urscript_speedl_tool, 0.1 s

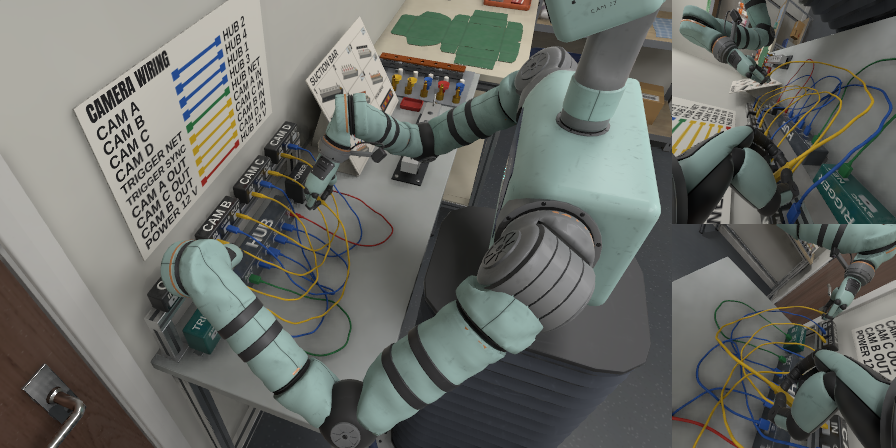R -32 656 697, -4 97 24, -66 15 -73, 0, tips 15 31 90, 16 46 91, 6 37 53. L -199 650 493, -34 93 13, -35 0 -94, 0, tips 14 -31 89, 16 -47 91, 5 -37 53. Base. Camera 829, 0 72 70, 100 0 0

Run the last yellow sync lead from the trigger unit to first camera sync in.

speedl(in_tool([0.000, 0.000, 0.000, 0.00, 0.00, 0.00]), a=5) # right
rq_move(255) # right
set_thumb([0.000, 0.000, 0.000]) # right
set_index([0.000, 0.000, 0.000]) # right
set_middle([0.000, 0.000, 0.000]) # right
speedl(in_tool([0.000, 0.000, 0.000, 0.00, 0.00, 0.00]), a=5) # left
rq_move(254) # left
set_thumb([0.000, 0.000, 0.000]) # left
set_index([0.000, 0.000, 0.000]) # left
set_middle([0.000, 0.000, 0.000]) # left
set_base([0.000, 0.000, 0.00])
